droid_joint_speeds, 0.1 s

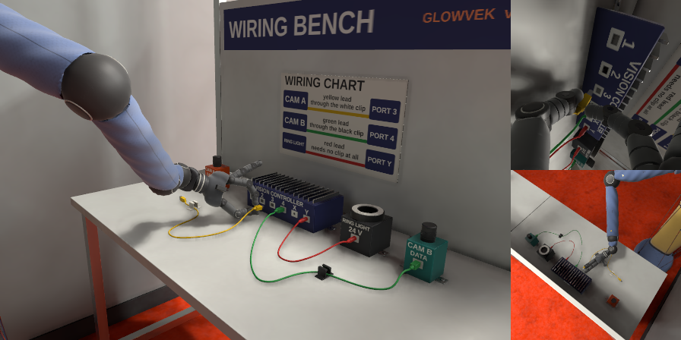R joints 53 54 -100 91 31 -56 67, 893 -492 57, 84 -35 -40, 48 16 86, 69, tips 0 -31 181, 15 127 155, -15 -5 165. Torso joints 929. Base. Camera 87 -1428 518, 63 73 -28, 76 -65 1

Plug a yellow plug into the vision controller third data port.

[-0.07, 0.43, 0.36, 0.15, -1.06, 1.38, 1.28, 0.65, 0.000, 0.000, 0.000, 0.000, 0.000, 0.000, 0.000, 0.000, 0.000, 0.003, 0.000, 0.000, 0.00]
